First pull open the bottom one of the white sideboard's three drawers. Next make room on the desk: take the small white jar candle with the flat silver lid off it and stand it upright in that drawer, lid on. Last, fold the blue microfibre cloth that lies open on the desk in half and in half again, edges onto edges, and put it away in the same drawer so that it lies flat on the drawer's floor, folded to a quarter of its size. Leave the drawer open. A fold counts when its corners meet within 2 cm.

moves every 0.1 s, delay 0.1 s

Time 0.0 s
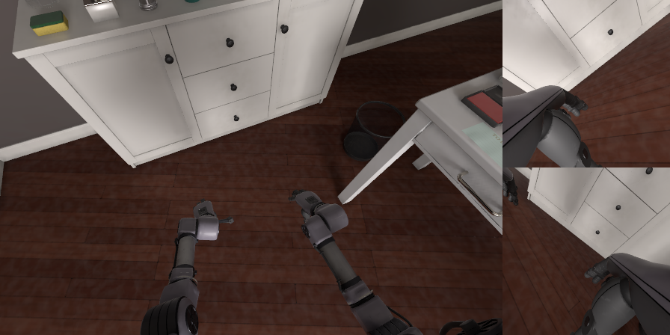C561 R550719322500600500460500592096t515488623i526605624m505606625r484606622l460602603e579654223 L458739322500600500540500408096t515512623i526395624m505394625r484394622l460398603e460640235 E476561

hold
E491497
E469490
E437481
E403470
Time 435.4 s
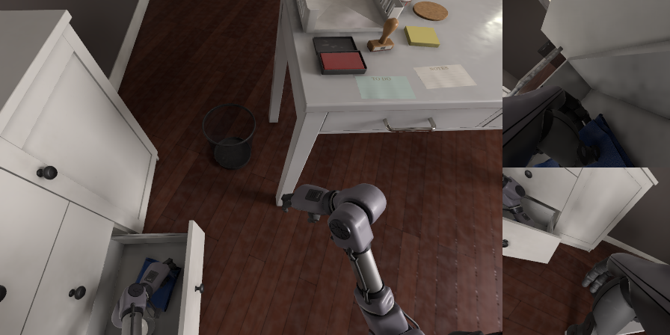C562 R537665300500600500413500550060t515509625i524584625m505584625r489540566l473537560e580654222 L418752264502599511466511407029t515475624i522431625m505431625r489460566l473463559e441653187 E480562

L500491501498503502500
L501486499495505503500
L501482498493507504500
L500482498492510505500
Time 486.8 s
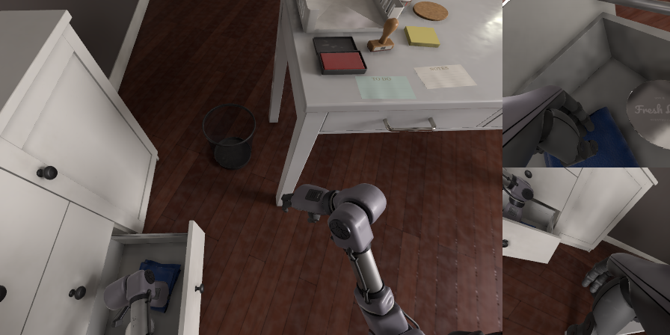C562 R537665300500600500413500550060t515509625i524584625m505584625r489540566l473537560e580654222 L410745242462593501408463511014t515468624i522439626m505439625r489460566l473462559e446654190 E480562

L501508490499506500500
L501509490499505500500
L501508492499504500500
L500507495499503500500
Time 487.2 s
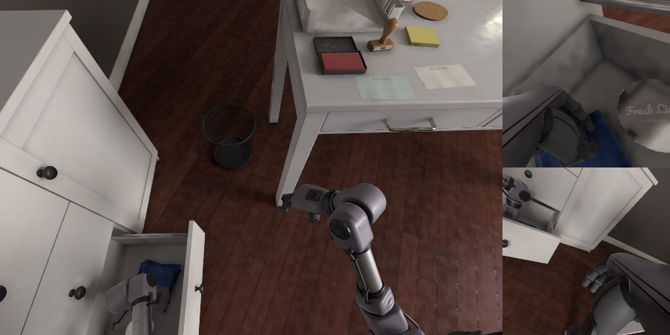C562 R537665300500600500413500550060t515509625i524584625m505584625r489540566l473537560e580654222 L411748238463593503409463518014t515468624i522439626m505439625r489460566l473462559e447654190 E480562

L500506498
L499505499
L499503499
L499501497
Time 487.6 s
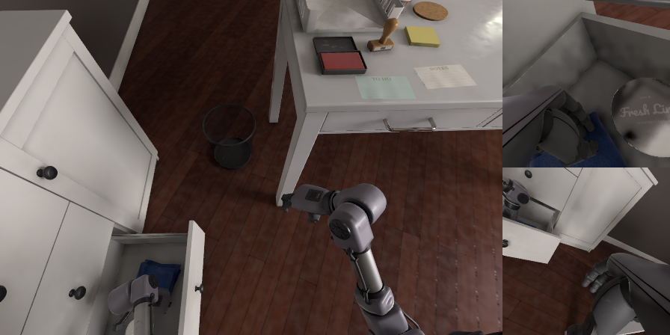C562 R537665300500600500413500550060t515509625i524584625m505584625r489540566l473537560e580654222 L411751237463593503409463521014t515468624i522439626m505439625r489460566l473462559e447654191 E480562

L499500497
L499500496
L499500497
L499501497
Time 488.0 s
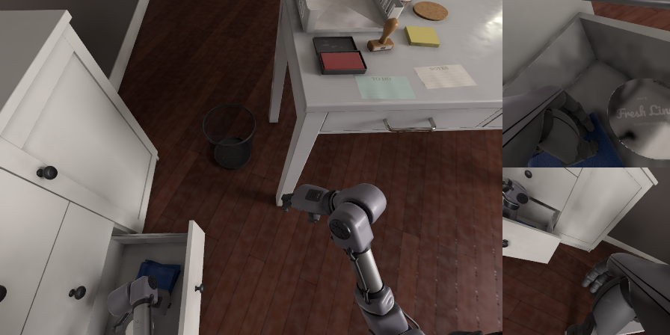C562 R537665300500600500413500550060t515509625i524584625m505584625r489540566l473537560e580654222 L410751236463593503409463521014t515468624i522439626m505439625r489460566l473462559e446654190 E480562

L499501497
L499500497
L499500498
hold
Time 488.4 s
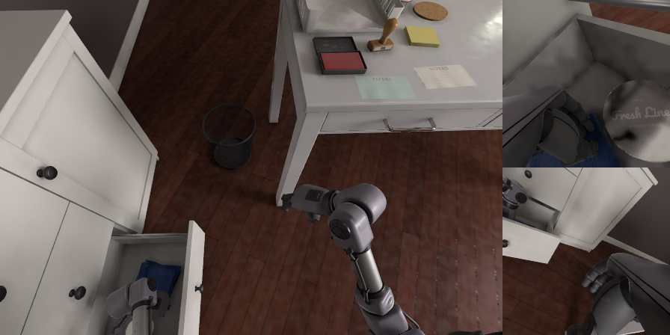C562 R537665300500600500413500550060t515509625i524584625m505584625r489540566l473537560e580654222 L410752235463593503409463521013t515468624i522439626m505439625r489460566l473462559e446654189 E480562

L500500499
hold
hold
L500499500
L500497501i500499500m500499500
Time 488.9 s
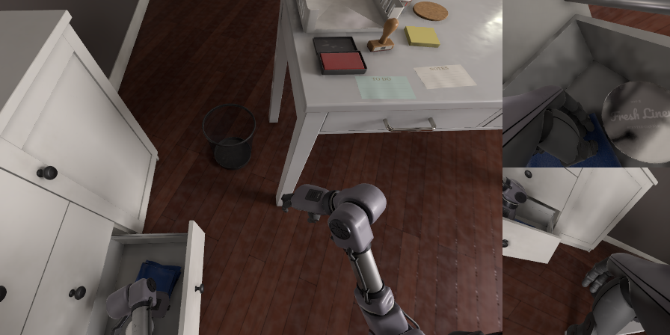C562 R537665300500600500413500550060t515509625i524584625m505584625r489540566l473537560e580654222 L410751235463593503409463521013t515468624i522439626m505439625r489460566l473462559e446654189 E480562

L500494502501499500500
L500492503501497500500t500501500i500498500m500498500
L500491506501493499500t500502500i500498500m500498500
L500490509501489498500m500499500
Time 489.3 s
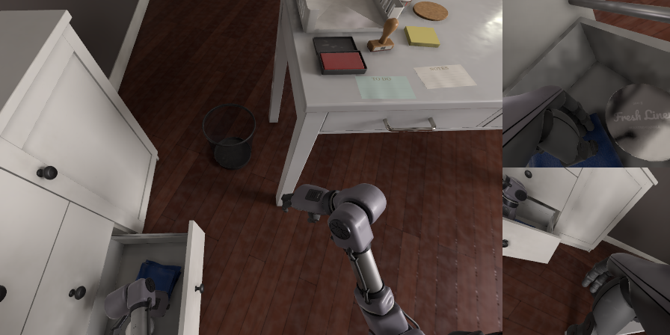C562 R537665300500600500413500550060t515509625i524584625m505584625r489540566l473537560e580654222 L410749235463593503409463519015t515468624i522438626m505438625r489460566l473462559e446654187 E480562

L500490512502485497500t500503500i500498500m500498500
L501490513503483496500t500501500m500499500
L502491513503482496500t500503500i500497500m500497500
L503492514503482496500t500501500i500499500m500499500
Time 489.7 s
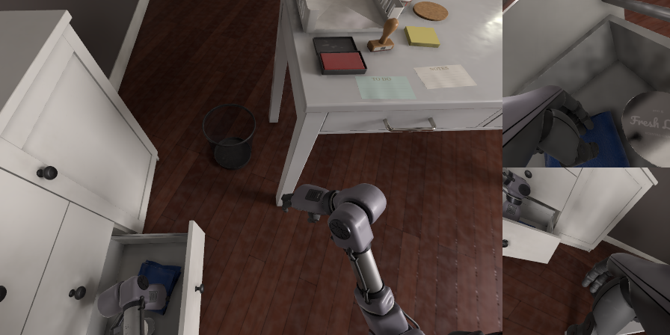C562 R537665300500600500413500550060t515509625i524584625m505584625r489540566l473537560e580654222 L410745239466594498406466499020t515471624i522436626m505436625r489460566l473462559e444654187 E480562

L504494515503482496500t500503500i500497500m500497500
L505495517504481496500t500501500i500499500m500499500
L505496517504481497500t500504500i500497500m500496500
L506497517504482497500t500501500i500499500m500499500
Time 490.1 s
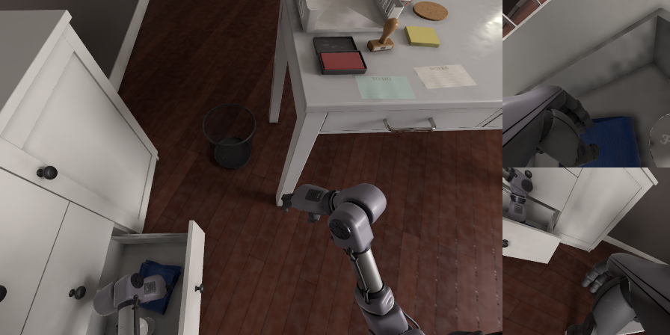C562 R537665300500600500413500550060t515509625i524584625m505584625r489540566l473537560e580654222 L412742246473596494409473469025t515473624i522433626m505433625r489460566l473462559e442654186 E480562

L506497517504482497500t500504500i500496500m500496500
L506496517505482497500t500501500i500499500m500499500
L506496516504482497500t500504500i500496500m500496500
L506497516504482497500t500501500i500499500m500499500
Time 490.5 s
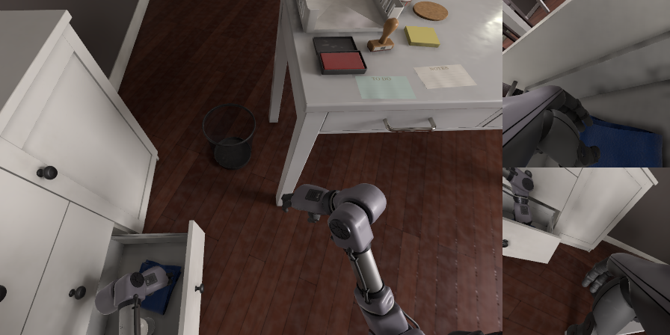C562 R537665300500600500413500550060t515509625i524584625m505584625r489540566l473537560e580654222 L415741253479597493419479446031t515476624i523430626m505430626r489460566l473462559e443654186 E480562

L506497516504483497500t500503500i500497500m500497500
L505497515504484497500
L504498512503487498500
L503499507502492499500
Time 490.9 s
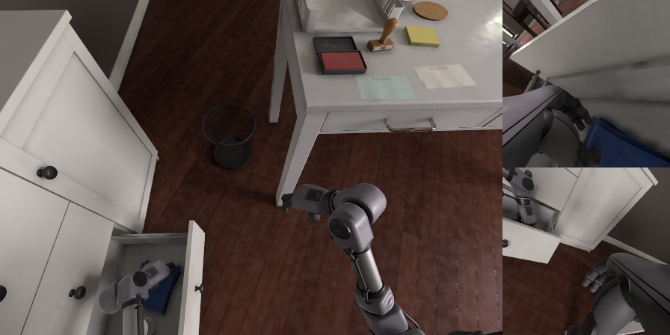C562 R537665300500600500413500550060t515509625i524584625m505584625r489540566l473537560e580654222 L417740260485599494434485427036t515479624i523427626m505427626r489460566l473462559e445654186 E480562

L502500503
hold
L500500500500500500500
hold
L500500500500499500500t500501500
L500502501500497500500
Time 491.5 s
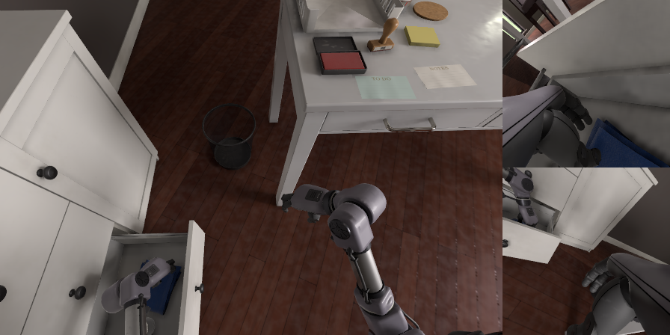C562 R537665300500600500413500550060t515509625i524584625m505584625r489540566l473537560e580654222 L418740261486599494437486423037t515479624i523427626m505427626r489460566l473462559e446654186 E480562

L500504502501494499500i500499500m500499500
L500506504501490498500
L499509505501485498500t500501500i500499500
L499510506502482498500
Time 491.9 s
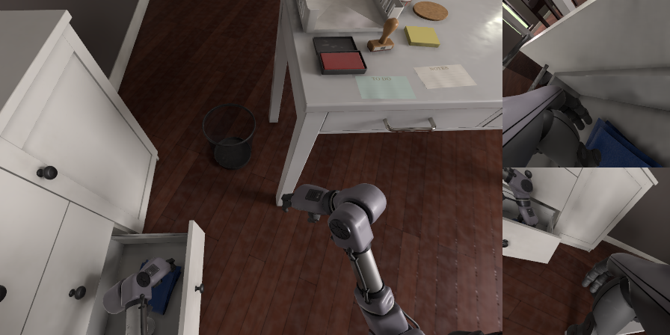C562 R537665300500600500413500550060t515509625i524584625m505584625r489540566l473537560e580654222 L418741262488599493444488418038t515480624i523426626m505426626r489460566l473462559e446654186 E480562

L500511506502482498500
L501512505502482497500
L501512506502483497500
L500510504501487499500
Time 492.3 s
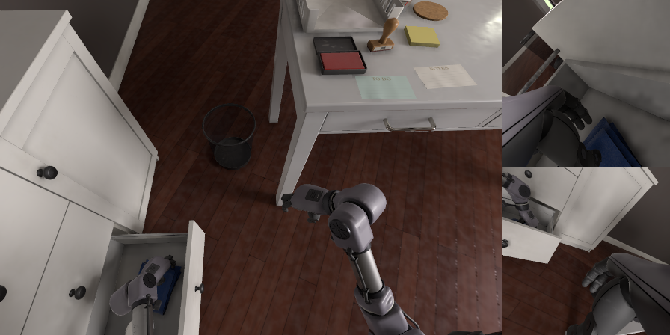C562 R537665300500600500413500550060t515509625i524584625m505584625r489540566l473537560e580654222 L418746264493600493466491406039t515480624i523426626m505426626r489460566l473462559e448655188 E480562

L499509503501491500500t500499500i500501500m500501500
L500509501
L500509500500498500500t500498500i500502500m500502500
L500508499499500500500t501496499i500503499m500502499
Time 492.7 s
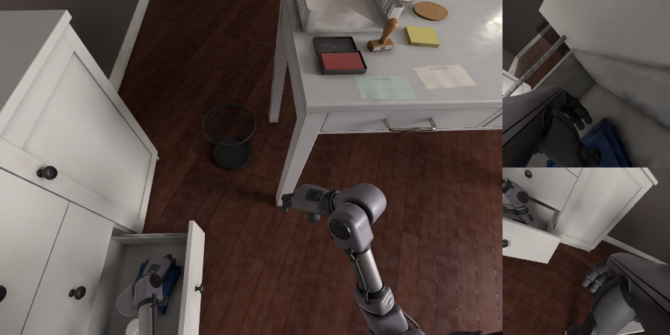C562 R537665300500600500413500550060t515509625i524584625m505584625r489540566l473537560e580654222 L418750266496600494480493402038t515480624i523427626m505427626r489460566l473462559e449655190 E480562

L500508499t500499500i500502500m500502500
L500507499m500501500
L500504499t500496500i500502500m500502500r500500499
L499502498499500500500t500500501r500499500
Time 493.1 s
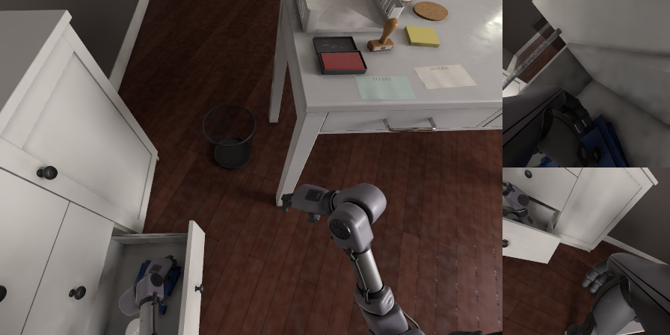C562 R537665300500600500413500550060t515509625i524584625m505584625r489540566l473537560e580654222 L418753265496600493480492402034t515478624i523429625m505429625r489460566l473462559e449655192 E480562

L499501497t500497500i500505500m500505500
L499500497t500496500m500505500r500500501
L500500497t500494499i500502500m500502500
L500500497t501488497i500505498m500505498r500500497l500500498
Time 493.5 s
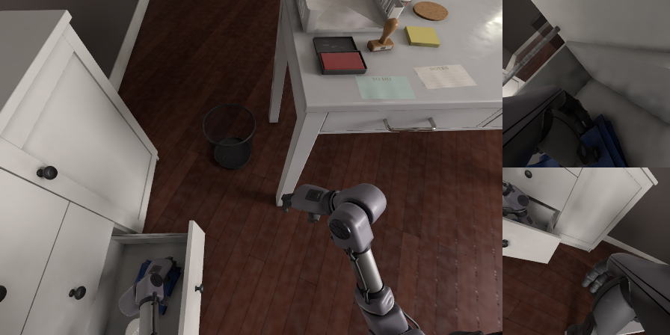C562 R537665300500600500413500550060t515509625i524584625m505584625r489540566l473537560e580654222 L418754264496600492480491402027t515475624i522433625m505433625r489459566l473462559e448655192 E480562

L499499497t502482495i499508498m500508497
L499499497l500500497
Li500505499r500500497
L500500498t500495499i500504499m500503500l500500498
